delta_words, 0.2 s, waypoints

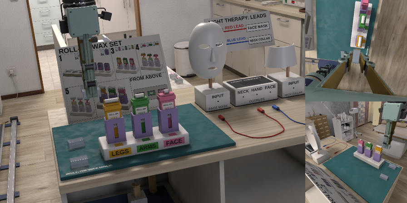R -214 380 1238, 0 100 0, 27 0 -96, 26. Camera 609, -3 33 94, 100 8 0

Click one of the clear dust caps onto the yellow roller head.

R right 41 up 9 away 3 tipaway 0 close 10
